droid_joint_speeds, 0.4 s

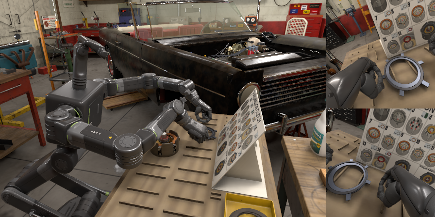R joints 95 23 -78 91 -131 77 -93, 636 -17 44, 7 30 -95, 97 -23 0, 0, tips 17 42 106, 19 52 107, 7 44 68, -10 41 61, -21 40 55. L joints 99 43 -83 84 76 -55 44, 666 165 42, -3 -31 -95, -100 10 0, 0, tips 17 -42 106, 19 -50 107, 7 -43 69, -10 -41 61, -21 -41 55. Torso joints 151. Base. Camera 589 -1014 642, -11 91 -40, 99 11 -3

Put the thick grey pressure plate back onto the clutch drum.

[-0.03, -0.10, -0.04, -0.13, -0.05, -0.06, 0.01, 1.00, 0.000, 0.000, 0.000, 0.000, 0.000, 0.000, 0.000, 0.000, 0.000, 0.000, 0.000, 0.000, 0.000, 0.000, 0.000, -0.06, -0.01, 0.00, -0.08, 0.00, 0.05, -0.06, 1.00, 0.000, 0.000, 0.000, 0.000, 0.000, 0.000, 0.000, 0.000, 0.000, 0.000, 0.000, 0.000, 0.000, 0.000, 0.000, -0.001, 0.000, 0.000, 0.000]
